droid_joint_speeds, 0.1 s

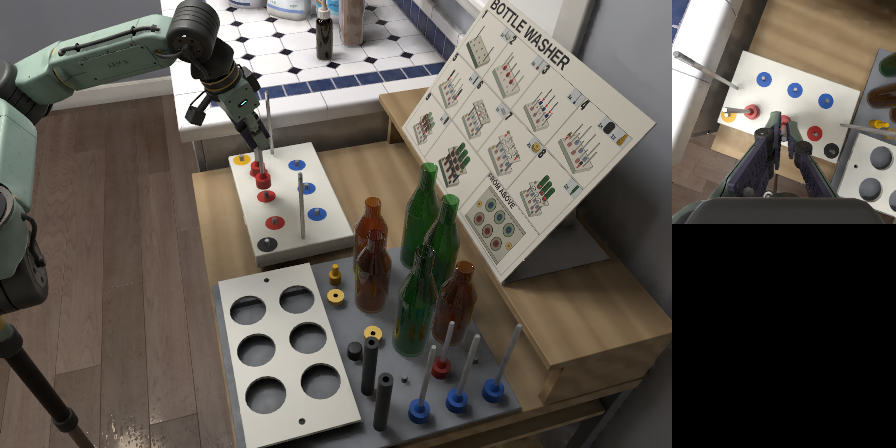R joints -96 95 65 117 -92 -94 -43, 620 273 979, 33 12 -94, 35 -94 1, 7. Torso joints 614. Base. Camera 527 -566 1582, 20 68 -70, 96 -27 1

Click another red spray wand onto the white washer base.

[0.00, -0.07, 0.08, 0.03, 0.09, 0.04, 0.00, 1.00, 0.000, 0.000, 0.000, 0.00]
